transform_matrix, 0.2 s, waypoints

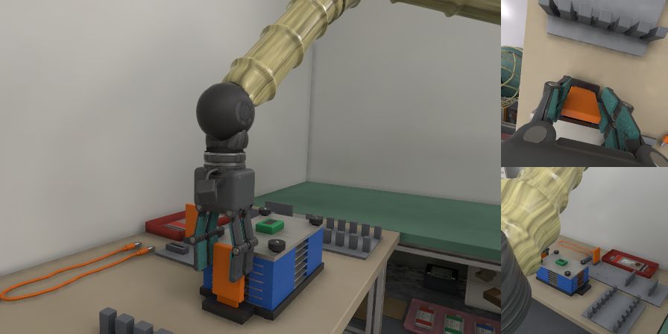R 770 132 915, 0 0 -100, 96 -27 0, 55. Base. Camera 596 612 1130, 27 -96 -13, -96 -27 3
matrix: 0.270 0.963 -0.004 0.770 0.963 -0.270 -0.003 0.132 -0.004 -0.003 -1.000 0.915; gripper: 0.055
base: 0.000 0.000 0.000

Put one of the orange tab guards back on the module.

matrix: 0.270 0.963 -0.002 0.770 0.963 -0.270 -0.003 0.133 -0.003 -0.002 -1.000 0.910; gripper: 0.046
